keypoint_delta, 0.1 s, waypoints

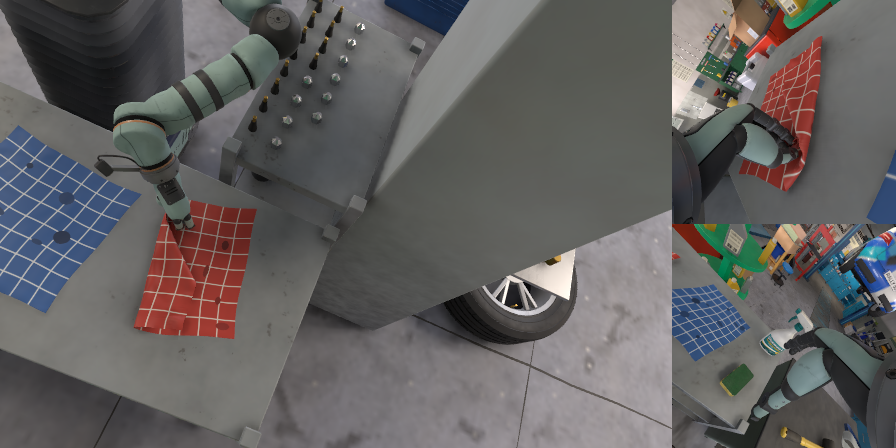R -466 565 566, 0 100 0, -34 0 -94, 81, tips 13 -10 103, 18 89 104, 3 90 105. L -65 871 325, 8 100 0, -61 4 79, 2, tips 12 -31 104, 18 -47 106, 3 -44 105. Camera 1765, 25 90 36, 96 -27 0

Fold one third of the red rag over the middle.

R500500501500500498500500498 L498500502503499496497500503t500495500i500508499m500505500
